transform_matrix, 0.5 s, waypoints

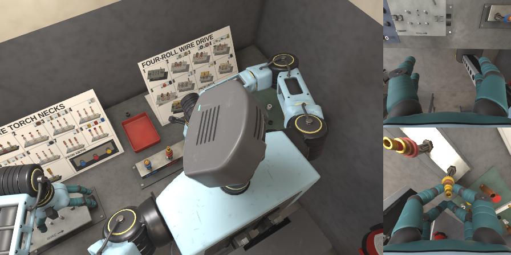R 339 -67 144, 0 0 -100, 69 -72 0, 10, tips 19 -11 131, 19 16 131, -19 5 130, -19 -5 130. L 244 375 333, 0 0 -100, 0 -100 0, 112, tips 19 66 131, 19 -66 131, -19 -66 131, -19 66 131. Base. Camera -88 165 1079, 45 -23 -86, -49 -87 -2
right matrix: 0.720 0.694 -0.001 0.339 0.694 -0.720 -0.003 -0.067 -0.003 0.002 -1.000 0.144; gripper: 0.010; thumb: 0.019 -0.011 0.131; index: 0.019 0.016 0.131; middle: -0.019 0.005 0.130; ring: -0.019 -0.005 0.130
left matrix: 1.000 0.000 -0.002 0.244 0.000 -1.000 -0.003 0.375 -0.002 0.003 -1.000 0.333; gripper: 0.112; thumb: 0.019 0.066 0.131; index: 0.019 -0.066 0.131; middle: -0.019 -0.066 0.131; ring: -0.019 0.066 0.131
base: 0.000 0.000 0.000

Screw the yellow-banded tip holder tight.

right matrix: 0.998 0.066 0.001 0.337 0.066 -0.998 0.000 -0.054 0.001 0.000 -1.000 0.145; gripper: 0.000; thumb: 0.019 0.012 0.118; index: 0.019 -0.018 0.111; middle: -0.019 -0.024 0.109; ring: -0.019 0.025 0.109
left matrix: 1.000 0.000 -0.001 0.244 0.000 -1.000 -0.001 0.375 -0.001 0.001 -1.000 0.333
